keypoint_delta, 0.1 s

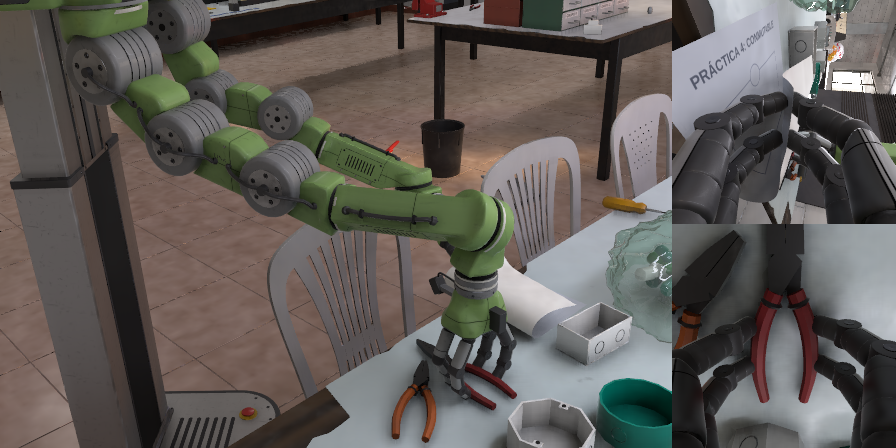R 167 663 879, 0 100 0, 81 0 58, 40, tips 18 -27 146, 18 29 146, -18 32 146, -18 -32 146. L 241 625 1171, 45 28 -85, 9 -96 -27, 0, tips 18 7 149, 18 -5 146, -18 -8 148, -18 6 149. Camera 1447, -2 42 91, 100 6 0

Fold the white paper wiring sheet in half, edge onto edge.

R500499500512501509488501491t500515495i500478493m500476493r500523493 L500500500t501479489i500526486m500527485r500470483
